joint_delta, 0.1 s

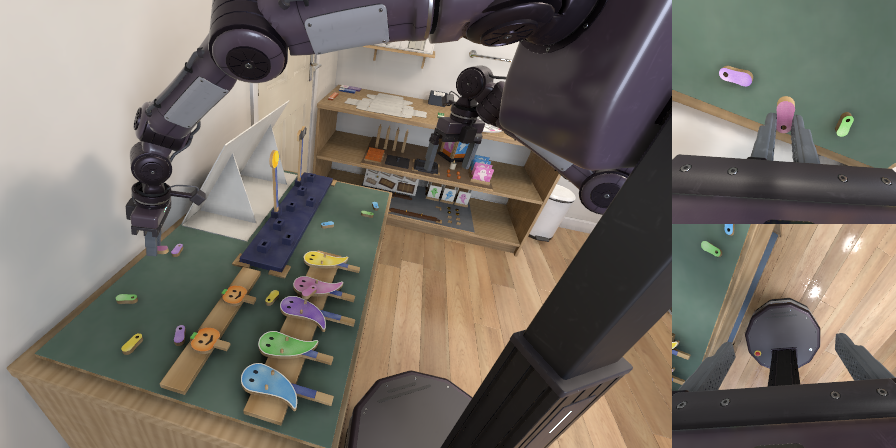R joints 0 0 -32 115 1 -115 31, 374 -37 1033, 0 0 -100, 0 -100 0, 110. L joints 59 64 -112 41 -39 17 -20, 373 691 869, 3 15 -99, -98 20 0, 15. Torso joints 908. Base. Camera -296 553 1383, 75 -33 -57, -33 -94 11

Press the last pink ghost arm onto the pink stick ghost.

R496502501491500513499500 L487480492472513516509485 T515 B500500500
